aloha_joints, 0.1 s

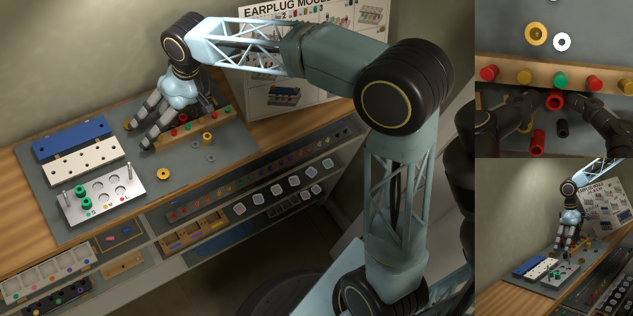R joints 19 20 20 103 -8 58 -72, 677 -27 46, 0 0 -100, 23 97 0, 28, tips 0 -27 176, 30 125 157, 0 25 178, -30 122 160. Torso joints 260. Camera 187 508 1108, 25 -44 -86, -74 -66 12
[0.327, 0.357, 0.351, 1.804, -0.140, 1.007, -1.257, 0.18, 0.000, -0.027, 0.176, 0.030, 0.125, 0.157, 0.000, 0.025, 0.178, -0.030, 0.122, 0.160, 0.260]

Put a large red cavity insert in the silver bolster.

[0.327, 0.357, 0.351, 1.804, -0.140, 1.007, -1.256, 0.13, 0.000, -0.023, 0.176, 0.030, 0.125, 0.157, 0.000, 0.020, 0.178, -0.030, 0.124, 0.157, 0.260]
